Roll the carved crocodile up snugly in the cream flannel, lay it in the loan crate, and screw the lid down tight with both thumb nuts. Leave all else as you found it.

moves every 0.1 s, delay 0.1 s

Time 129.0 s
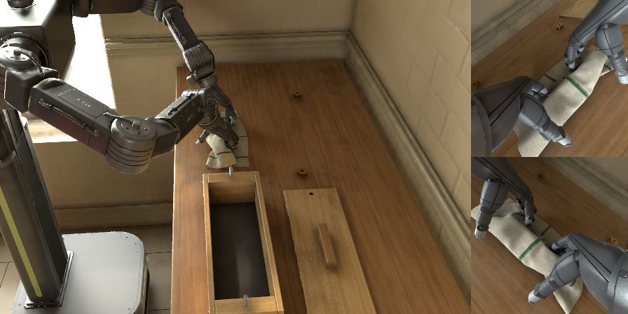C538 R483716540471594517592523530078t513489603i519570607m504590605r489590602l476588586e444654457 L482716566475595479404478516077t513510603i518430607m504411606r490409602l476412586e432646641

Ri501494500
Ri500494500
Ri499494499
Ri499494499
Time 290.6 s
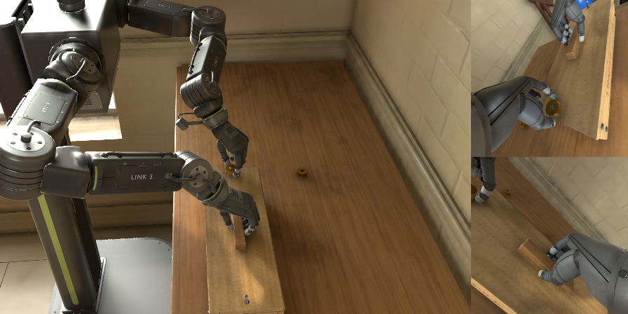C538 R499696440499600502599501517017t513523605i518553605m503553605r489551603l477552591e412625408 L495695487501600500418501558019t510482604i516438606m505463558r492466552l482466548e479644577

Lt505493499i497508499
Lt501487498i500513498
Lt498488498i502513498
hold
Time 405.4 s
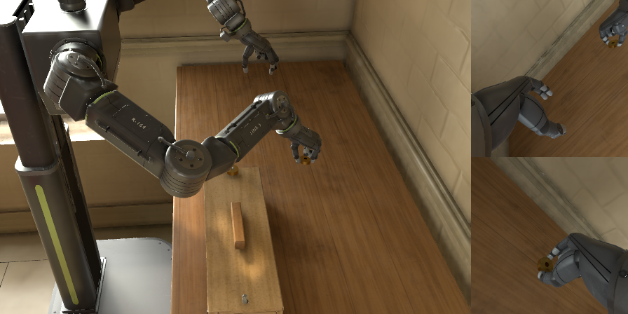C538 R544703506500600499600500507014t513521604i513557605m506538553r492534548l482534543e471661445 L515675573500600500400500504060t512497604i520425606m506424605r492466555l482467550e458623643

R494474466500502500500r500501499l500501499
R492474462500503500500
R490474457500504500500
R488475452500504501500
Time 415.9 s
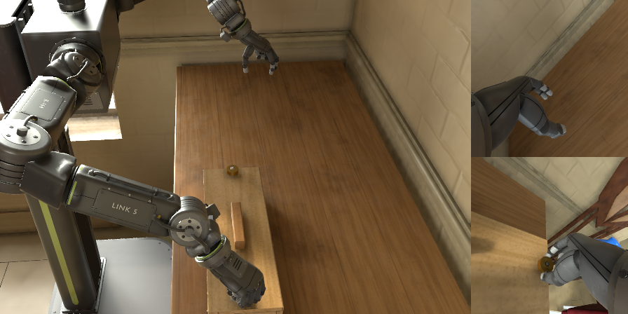C538 R502695393500600501592500462013t511521604i514557605m506538558r492535552l482534546e411623408 L515675573500600500400500504060t512497604i520425606m506424605r492466555l482467550e458623643

Rt504499500i498501500
Rt503497499i499504500
Rt501496500i499505500
Rt495498500i504503500
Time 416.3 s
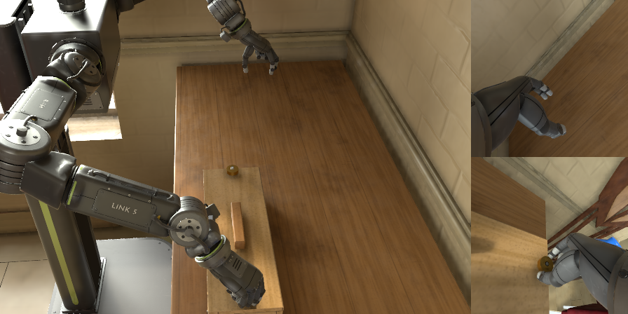C538 R502695393500600501592500462018t515519604i512561605m506538558r492535552l482534546e410623408 L515675573500600500400500504060t512497604i520425606m506424605r492466555l482467550e458623643

Rt488501500i511499500
Rt484505500i515494500
Rt486507500i513493500
Rt494509499i505492499
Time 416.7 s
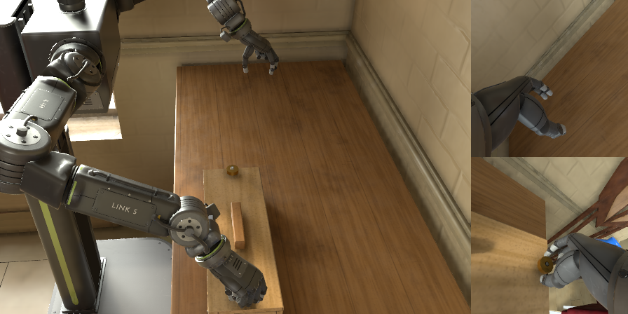C538 R502695393500600501592500462015t501520604i525558606m506538558r492535552l482534546e411623408 L515675573500600500400500504060t512497604i520425606m506424605r492466555l482467550e458623643

Rt503511499i497491498
Rt508512499i493489498
Rt509507500
Rt509506500i495492498
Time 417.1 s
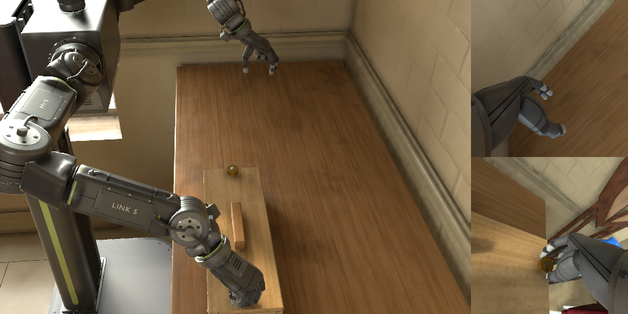C538 R502695393500600501592500462005t499528604i526553605m506538558r492535552l482534546e411623408 L515675573500600500400500504060t512497604i520425606m506424605r492466555l482467550e458623643

Rt509506499i494492497
Rt510506499i493493497
Rt511506498i493493497
Rt512507498i493492497
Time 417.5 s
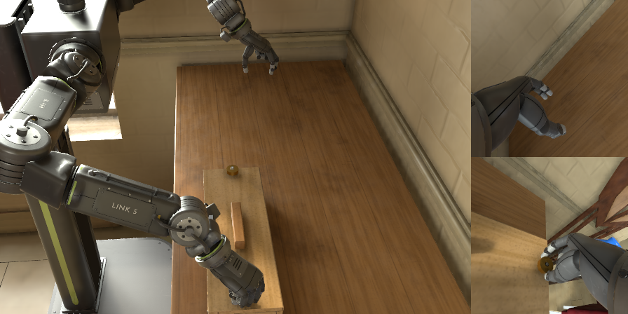C538 R502695393500600501592500462009t502525604i523555606m506538558r492535552l482534546e411623408 L515675573500600500400500504060t512497604i520425606m506424605r492466555l482467550e458623643

Rt512508497i493491497
Rt511509497i494490497
Rt510510497
Rt505500500i498500500
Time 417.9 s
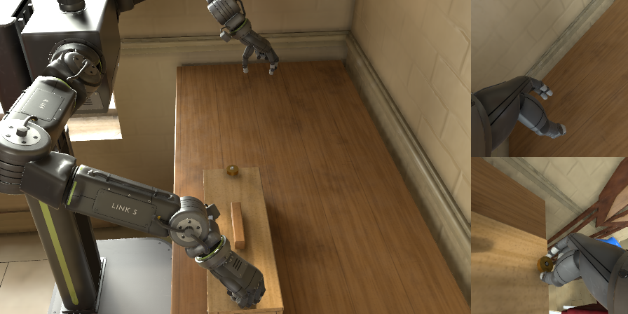C538 R502695393500600501592500462013t511522604i514557605m506538558r492535552l482534546e410623408 L515675573500600500400500504060t512497604i520425606m506424605r492466555l482467550e458623643

Rt503497500i499503500
Rt502496500i499504500
Rt499497500i502503500
Rt491500500i508501500
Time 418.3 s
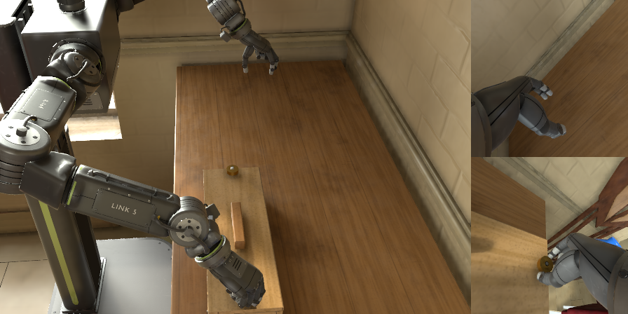C538 R502695393500600501592500462019t514518604i512561605m506538558r492535552l482534546e411623408 L515675573500600500400500504060t512497604i520425606m506424605r492466555l482467550e458623643

Rt485504500i514497500
Rt484507499i514493499
Rt491508499i508492499
Rt500509500i500491499
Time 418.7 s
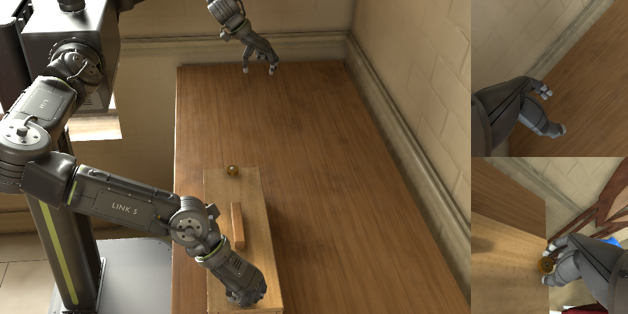C538 R502695393500600501592500462013t498522604i527557605m506538558r492535552l482534546e411623408 L515675573500600500400500504060t512497604i520425606m506424605r492466555l482467550e458623643

Rt507511499i495490498
Rt508511499i493489497
Rt509506500i494491498
Rt509505500i494492498
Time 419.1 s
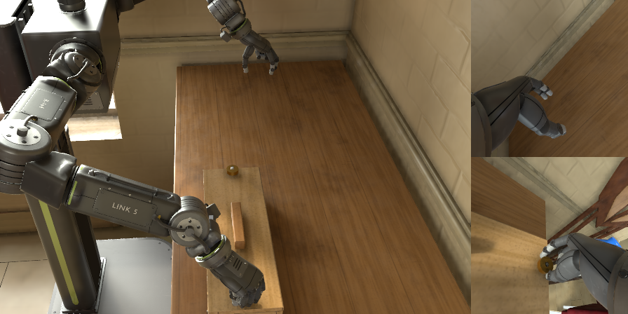C538 R502695393500600501592500462005t499528604i526553605m506538558r492535552l482534546e411623408 L515675573500600500400500504060t512497604i520425606m506424605r492466555l482467550e458623643

Rt510505499i494492497
Rt511505498i493492497
Rt512506498i493491497
Rt512507498i493491497
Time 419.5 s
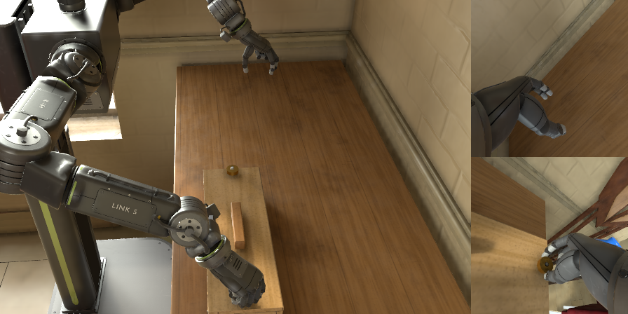C538 R502695393500600501592500462010t504524604i521556606m506538558r492535552l482534546e411623408 L515675573500600500400500504060t512497604i520425606m506424605r492466555l482467550e458623643

Rt511508497i494490497
Rt510510497i495490497
hold
Rt504498500i498501500
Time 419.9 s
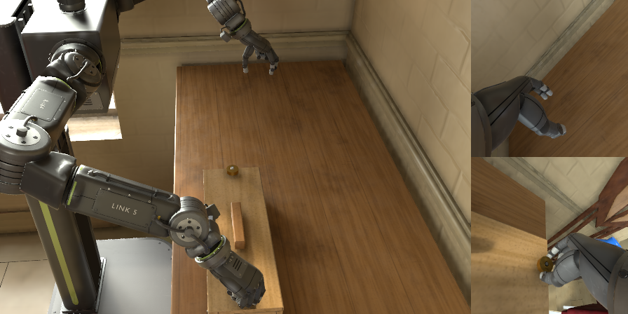C538 R502695393500600501592500462013t512522604i512558605m506538558r492535552l482534546e410623408 L515675573500600500400500504060t512497604i520425606m506424605r492466555l482467550e458623643

Rt503495500i499504500
R499499502t501495500i500504500
Rt495498500i506502500
Rt487502500i512498500
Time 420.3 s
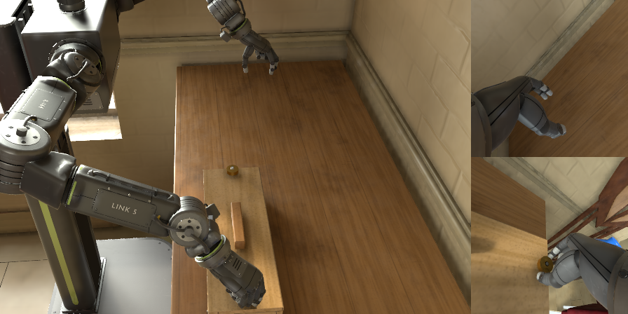C538 R502695393500600501592500462020t513517604i513562605m506538558r492535552l482534546e411623408 L515675573500600500400500504060t512497604i520425606m506424605r492466555l482467550e458623643

Rt484506500i515494500
Rt488508500i511492500
Rt497509500i504492499
Rt505511499i497490498
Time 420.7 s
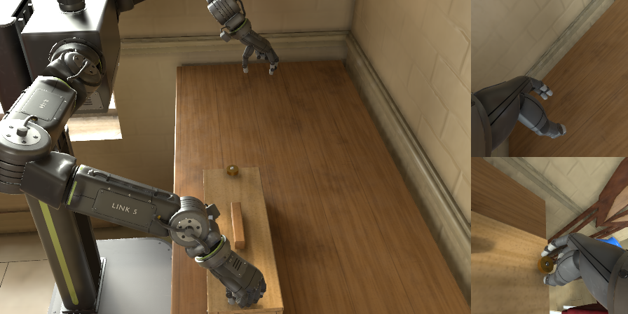C538 R502695393500600501592500462009t497525604i529554605m506538558r492535552l482534546e411623408 L515675573500600500400500504060t512497604i520425606m506424605r492466555l482467550e458623643

Rt508511499i493489497
Rt509506500i494491498
Rt509505500i494492498
Rt509505499i494492497
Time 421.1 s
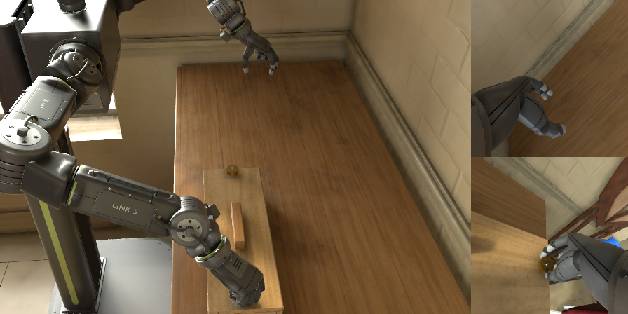C538 R502695393500600501592500462005t500528604i527553606m506538558r492535552l482534546e411623408 L515675573500600500400500504060t512497604i520425606m506424605r492466555l482467550e458623643

Rt510506498i493492497
Rt510506498i492492497
Rt511507497i493492497
Rt510508497i493491497
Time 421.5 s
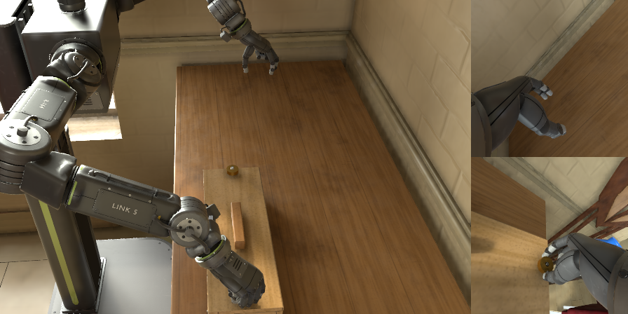C538 R502695393500600501592500462011t507523604i519557606m506538558r492535552l482534546e411623408 L515675573500600500400500504060t512497604i520425606m506424605r492466555l482467550e458623643

Rt509510497i494490497
Rt508510497
Rt504499500i498500500
Rt502496500i499504500
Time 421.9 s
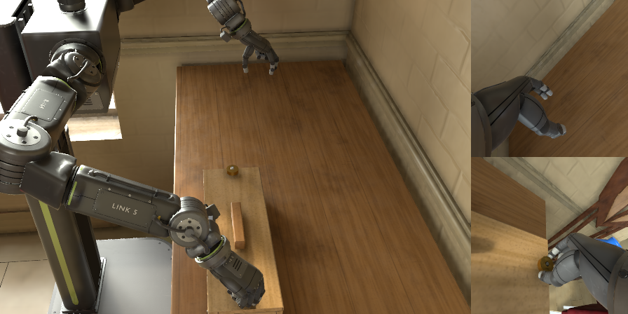C538 R502695393500600501592500462013t514522604i512558605m506538558r492535552l482534546e410623408 L515675573500600500400500504060t512497604i520425606m506424605r492466555l482467550e458623643

Rt501496500i500504500
Rt496497500i503503500
Rt489500500i510500500
Rt484504500i515496500
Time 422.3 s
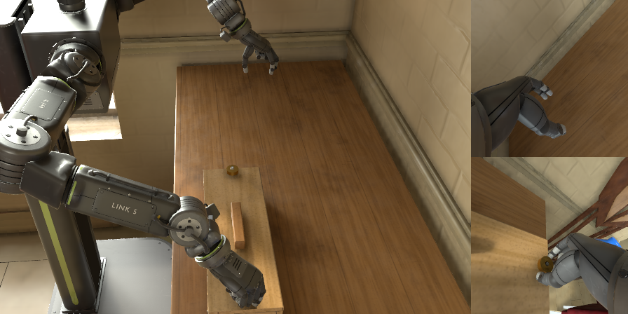C538 R502695393500600501592500462019t510518604i516562606m506538558r492535552l482534546e411623408 L515675573500600500400500504060t512497604i520425606m506424605r492466555l482467550e458623643

Rt485507500i514493500
Rt493508499i507492499
Rt502510499i499490498
Rt508512499i494489498
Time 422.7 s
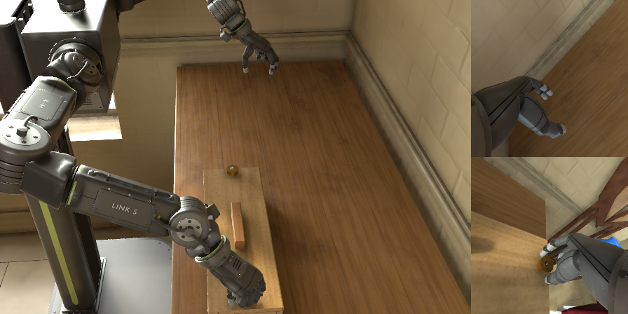C538 R502695393500600501592500462008t497525604i529554605m506538558r492535552l482534546e411623408 L515675573500600500400500504060t512497604i520425606m506424605r492466555l482467550e458623643

Rt509507500i493491498
Rt508505500
Rt508505499i494493497
Rt509505498i494493497
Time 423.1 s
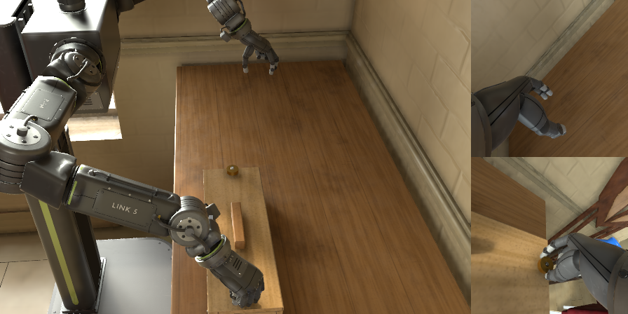C538 R502695393500600501592500462005t501527604i526553605m506538558r492535552l482534546e411623408 L515675573500600500400500504060t512497604i520425606m506424605r492466555l482467550e458623643

Rt510506498i493493497
Rt511506498i493493497
Rt511508498i493492497
Rt511509497i494491497
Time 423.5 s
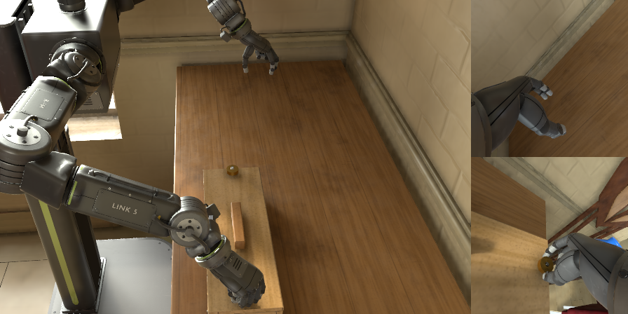C538 R502695393500600501592500462011t506523604i519556605m506538558r492535552l482534546e411623408 L515675573500600500400500504060t512497604i520425606m506424605r492466555l482467550e458623643

hold
Rt505500499i497500500
Rt503498500i498502500
Rt502496500i498504500
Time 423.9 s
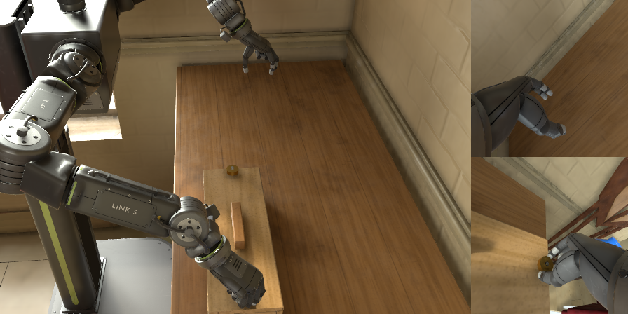C538 R502695393500600501592500462015t514520604i513559605m506538558r492535552l482534546e410623408 L515675573500600500400500504060t512497604i520425606m506424605r492466555l482467550e458623643

Rt499497500i500503500
Rt492498500i507502500
Rt485502500i513497500
Rt484506500i515494500
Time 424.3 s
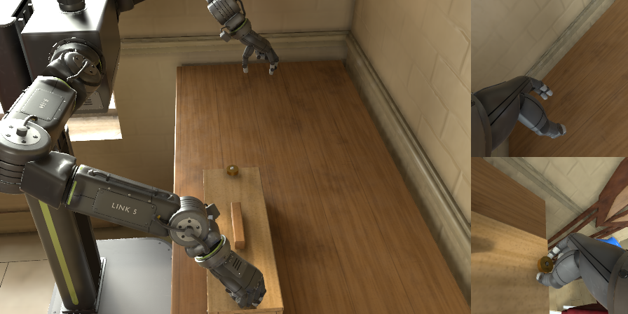C538 R502695393500600501592500462019t507518604i519561605m506538558r492535552l482534546e411623408 L515675573500600500400500504060t512497604i520425606m506424605r492466555l482467550e458623643

Rt490508500i510492500
Rt498510500i502492499
Rt506511499i496490498
Rt508511498i493489497
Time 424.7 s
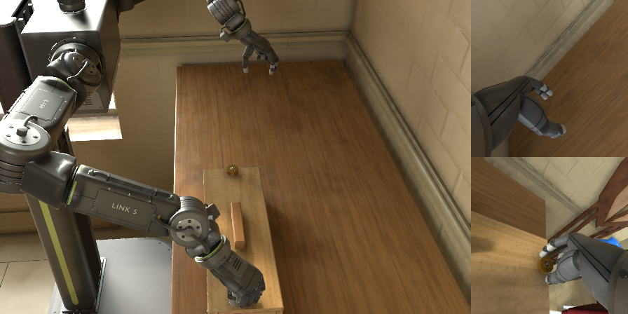C538 R502695393500600501592500462005t499528604i528553605m506538558r492535552l482534546e411623408 L515675573500600500400500504060t512497604i520425606m506424605r492466555l482467550e458623643

Rt508506500i494492498
Rt508505500
Rt509505499i494493497
Rt510505498i493493497
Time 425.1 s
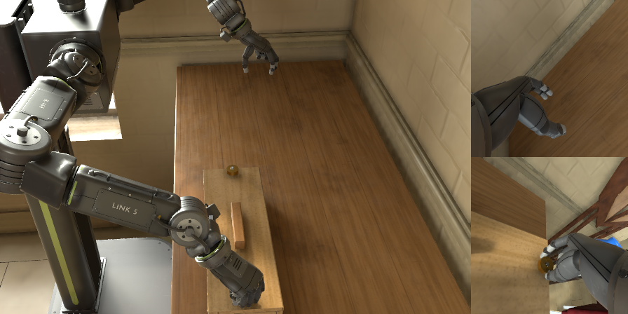C538 R502695393500600501592500462006t501527604i525553605m506538558r492535552l482534546e411623408 L515675573500600500400500504060t512497604i520425606m506424605r492466555l482467550e458623643

Rt511506498i492493497
Rt512507497i493492497
Rt511509497i494491497
Rt510510497i495490497
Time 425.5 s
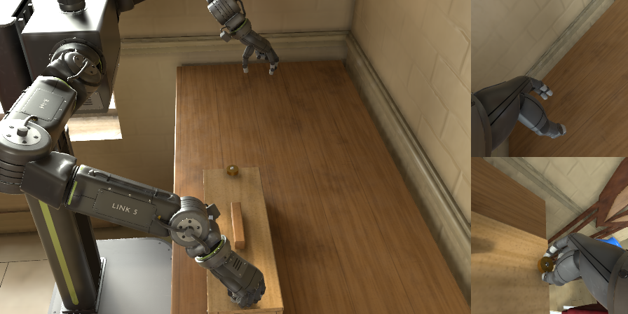C538 R502695393500600501592500462012t508522604i518557605m506538558r492535552l482534546e411623408 L515675573500600500400500504060t512497604i520425606m506424605r492466555l482467550e458623643

Rt508511497
Rt504500500i498501500
Rt502497500i499504500
Rt501496500
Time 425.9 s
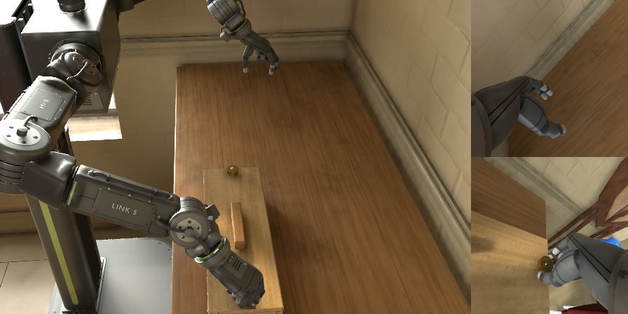C538 R502695393500600501592500462015t514520604i512559605m506538558r492535552l482534546e410623408 L515675573500600500400500504060t512497604i520425606m506424605r492466555l482467550e458623643

Rt495498500i504503500
Rt488501500i511499500
Rt484505500i515495500
Rt486507500i513493500
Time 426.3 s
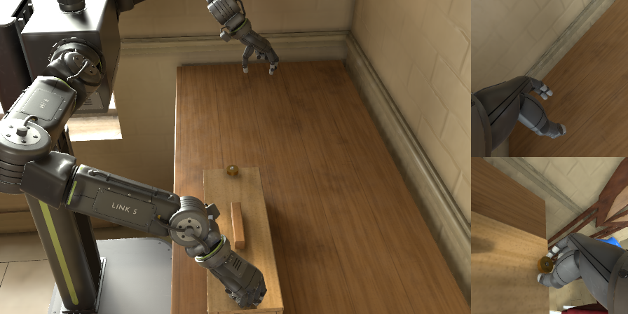C538 R502695393500600501592500462019t506518605i520561605m506538558r492535552l482534546e411623408 L515675573500600500400500504060t512497604i520425606m506424605r492466555l482467550e458623643

Rt494509499i505492499
Rt503511499i497490498
Rt509512499i494489498
Rt510506500i494491498
